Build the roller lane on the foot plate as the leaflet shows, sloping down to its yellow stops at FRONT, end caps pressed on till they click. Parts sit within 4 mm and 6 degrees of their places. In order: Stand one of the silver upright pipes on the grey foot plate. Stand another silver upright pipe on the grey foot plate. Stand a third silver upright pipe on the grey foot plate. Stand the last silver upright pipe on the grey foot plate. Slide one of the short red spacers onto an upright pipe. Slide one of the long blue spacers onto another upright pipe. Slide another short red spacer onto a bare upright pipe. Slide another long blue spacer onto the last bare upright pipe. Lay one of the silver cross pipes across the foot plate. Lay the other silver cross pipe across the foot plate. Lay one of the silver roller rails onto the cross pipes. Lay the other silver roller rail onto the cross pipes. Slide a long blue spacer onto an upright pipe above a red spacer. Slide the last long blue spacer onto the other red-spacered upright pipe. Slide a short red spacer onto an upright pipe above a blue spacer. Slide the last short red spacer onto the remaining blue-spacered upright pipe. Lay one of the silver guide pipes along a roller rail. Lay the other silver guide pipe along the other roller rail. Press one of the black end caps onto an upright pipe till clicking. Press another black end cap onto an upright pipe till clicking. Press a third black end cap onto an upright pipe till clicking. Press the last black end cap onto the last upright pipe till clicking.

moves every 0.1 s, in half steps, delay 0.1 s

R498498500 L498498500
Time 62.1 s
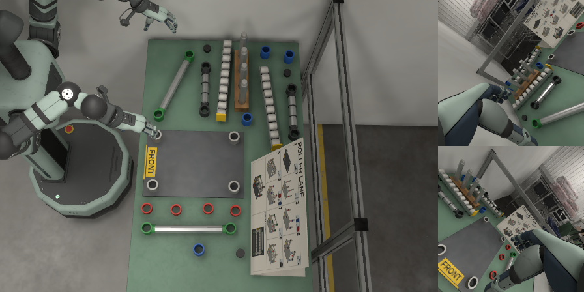C568 R444825397500600500600500497081t513490603i518589604m503589605r489590602e358789370 L456831495500600500400500504081t513510603i518411604m503411605r489410602e366784524

hold
Li501500500r500509501
Lm501500500r500536496
Li502500500m502500500r502554473
Lr502546457
Lr502523461
hold
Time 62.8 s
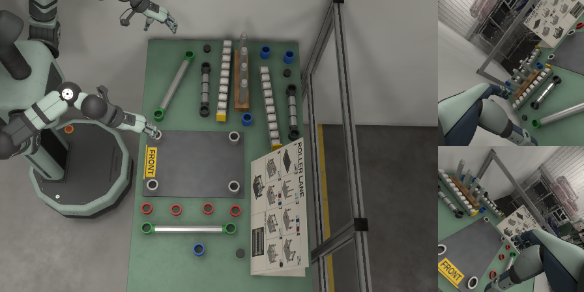C568 R444825397500600500600500496081t513490603i518589604m503589605r489590602e358789370 L456831495500600500400500504081t513510603i520411604m505411605r491466571e366784524

hold
Lr500499496
Lr500499496
Ri501500500r500491501
Rm501500500r500464495
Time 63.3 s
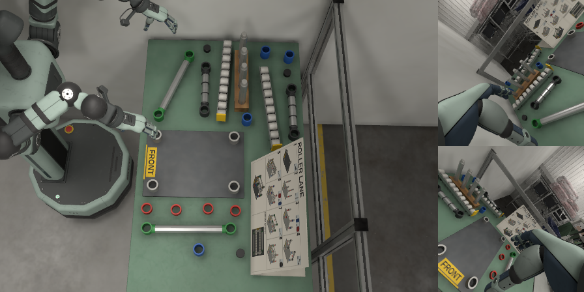C568 R444825397500600500600500496081t513490603i518589604m503589605r489590602e358789370 L456831495500600500400500504081t513511603i520411604m505411605r491466556e366784524

Ri502500500m502500500r502446473
Rr502455456
Rr502478459
Rr501496477
hold
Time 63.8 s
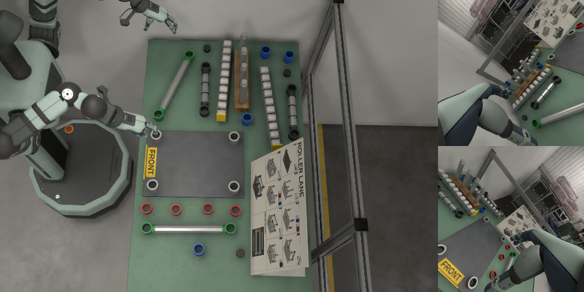C568 R444825397500600500600500496081t513490603i520589604m505589605r491533560e358789370 L456831495500600500400500504081t513511603i520411604m505411605r491466555e366784524

Rr500500497
B504498496
B513492487
B525484475
R507506491 B536476465
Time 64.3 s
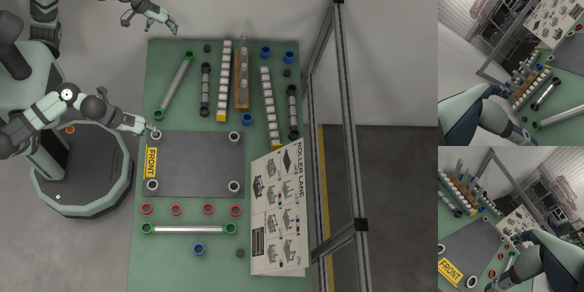C568 R445824393501600499600499494081t513489603i520589604m505589605r491533555e361789366 L459830490500600499400500506081t513511603i520411604m505411605r491466555e374785519

L509504487 B544471458
B547469454
B546469453
B541472458
B534478466
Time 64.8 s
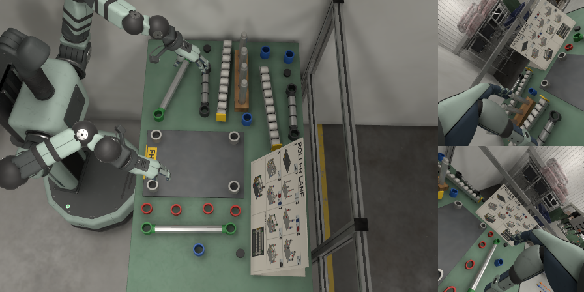C568 R458826354499600500597501478081t513489603i520589604m505589605r491533555e368789343 L487831449499600500403499523081t513511603i520411604m505411605r491466555e406784493

B523485477
B511493489
hold
hold
hold
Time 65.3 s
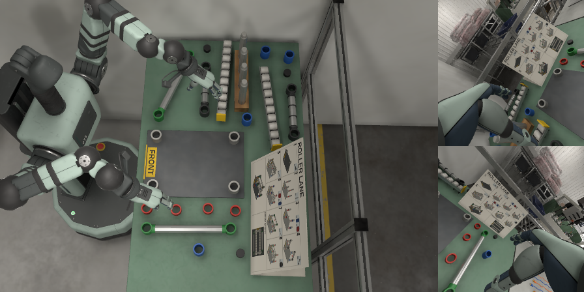C568 R458825342500600500596500472081t513489603i520589604m505589605r491533555e369788338 L493831434500600500404500528081t513511603i520411604m505411605r491466555e413784485

hold
hold
hold
hold
hold
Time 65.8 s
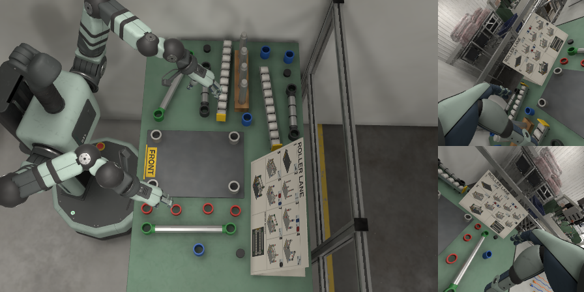C568 R459826342500600500596500472081t513489603i520589604m505589605r491533555e369789338 L494831434499600500404499528081t513511603i520411604m505411605r491466555e414784485

hold
L507504507t500499500i500504501m500501500
L518510512t500496501i500507501m500504500
L533520526500502500500t500493501i500510501m500508500
L547528541500504500500t500490501i500510500m500510500
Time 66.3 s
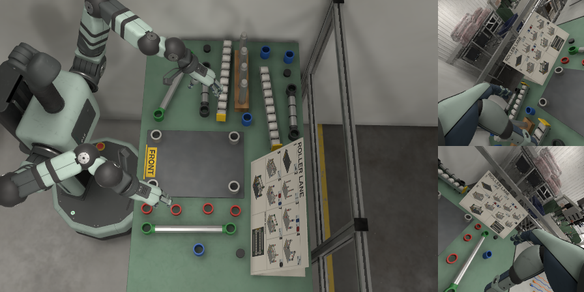C568 R459825342500600500596500472081t513489603i520589604m505589605r491533555e369789338 L496832436500600500404500528081t513508604i520417605m505413605r491466555e416786486

L558534551500504500500t500489501i500510500m500511500
L567538554500504500500t500489500i500510500m500511500
L569542556500504498500t500490500i500505500m500510500
L569542554500506498500t500496500i500504500m500505500
L569542552500506500500t500496500m500504500
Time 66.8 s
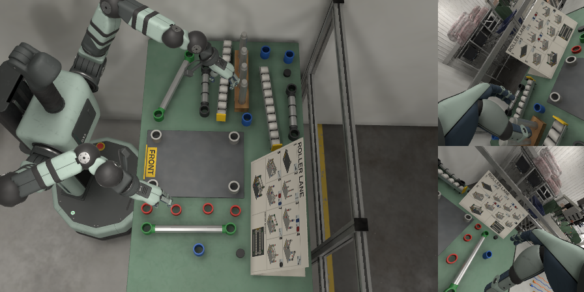C568 R459825342500600500596500472081t513489603i520589604m505589605r491533555e369789338 L514843450500600500405500532051t513493605i520430605m505429605r491466555e428792490

L566542551500504500500t500496500i500503500
L558544546500504498500t501482498i500509499m500508498r500500498
L547542537t500499500i501500500m500501500r501500500
L527534525500502498500i500498500r500500501
L511522511
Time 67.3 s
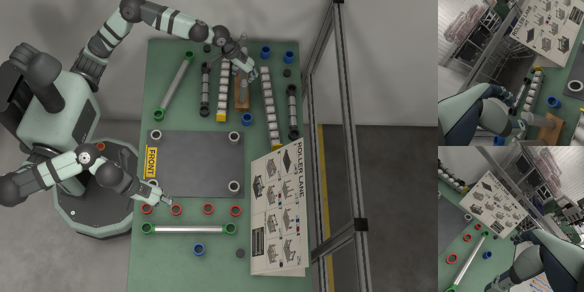C568 R459825342500600500596500472081t513489603i520589604m505589605r491533555e369789338 L530855462500600500407500536037t513484604i520435605m505434605r492466554e439801492

L500510504
L498502500500500500500
hold
hold
hold
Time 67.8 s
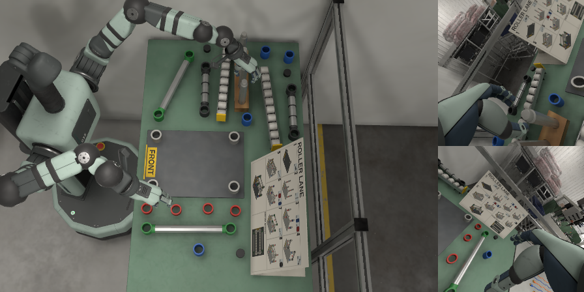C568 R459825342500600500596500472081t513489603i520589604m505589605r491533555e369789338 L531857463500600500407500536045t513490605i520432605m505432605r491466556e440802492

hold
L496496500
L494496499
hold
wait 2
L498504502
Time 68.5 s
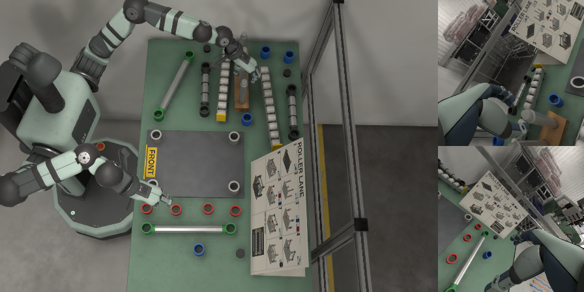C568 R459825342500600500596500472081t513489603i520589604m505589605r491533555e369789338 L531857463500600500407500536045t513490605i520432605m505432605r491466556e439801493

L498510502
L498522502
L498532502
L500540500
L500544500
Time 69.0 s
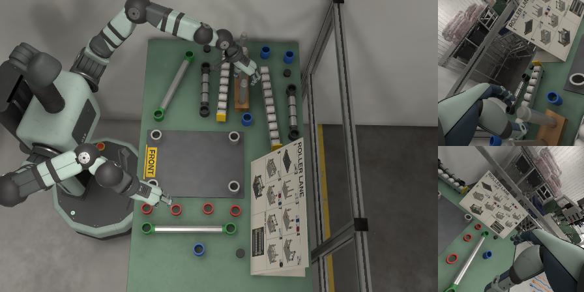C568 R459825342500600500596500472081t513489603i520589604m505589605r491533555e369789338 L531864463500600500407500536045t513490605i520432605m505432605r491466556e441803494

L498542500
L496534500
L496524500
L496514500
hold
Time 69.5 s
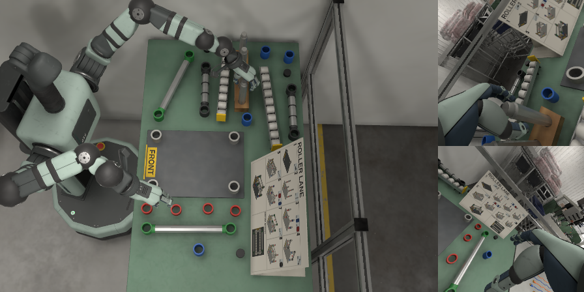C568 R459825342500600500596500472081t513489603i520589604m505589605r491533555e369789338 L531872463500600500407500536045t513490605i520432605m505432605r491466556e443806495

hold
L498498500
hold
Lt500498500i500502500m500502500
Lt500495500i500505500m500505500
Lt500491500i500508500m500509500
Lt500489500i500510500m500511500
Lt500488500i500511500m500511500
Lt500489500i500512500m500511500
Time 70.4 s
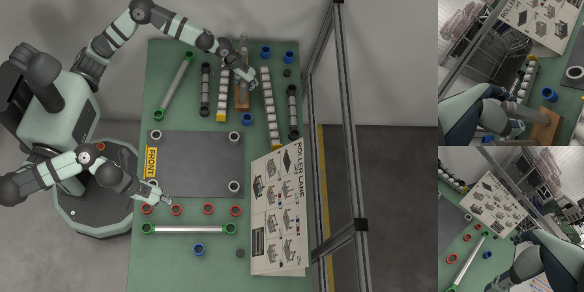C568 R459825342500600500596500472081t513489603i520589604m505589605r491533555e369789338 L531873463500600500407500536027t513481605i520441605m505442605r491466556e443806495

Lt500496500i500504500m500505500
Lt501493498i499502499m500502499r500500499
Lt501485495i499504498m500503497r500500497
Lt502480493i499508497m500506496
L498496500t502482494m500507496
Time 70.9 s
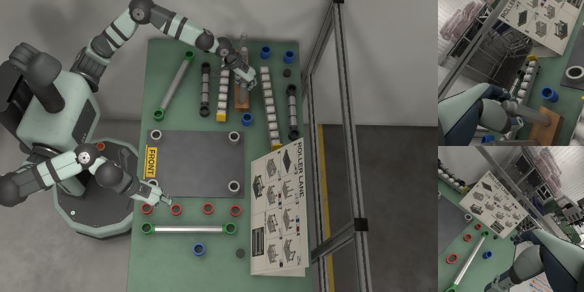C568 R459825342500600500596500472081t513489603i520589604m505589605r491533555e369789338 L531873463500600500407500536021t513478605i520443606m505445605r491466554e443806495

L498484500t502482495i498512497m499510497r500500498
L498468500r500500498
L496444498r500500498
L494422497i499511497m500508497r500500498
L482404486
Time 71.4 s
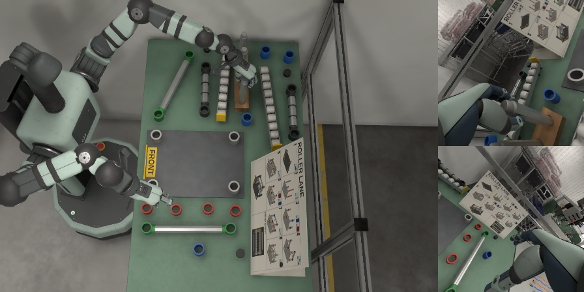C568 R459825342500600500596500472081t513489603i520589604m505589605r491533555e369789338 L531864463500600500407500536020t513478605i520444606m504446605r491466551e440802494

L468404470500502500500t502481494r500499498
L452420449500504500500
L440442435500504500500e468472484
L429464426500504500500r500499498
L422480423500504500500
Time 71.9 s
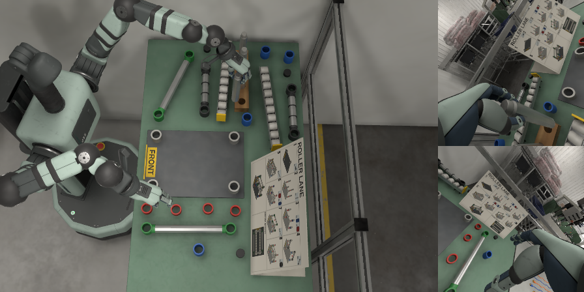C568 R459825342500600500596500472081t513489603i520589604m505589605r491533555e369789338 L520844451500600500408500539020t513478605i521444606m505446605r491465549e430793489

L422492423500504500500
L422500421500504500500
L424508420500504500500
L424514420500506500500
L424516422
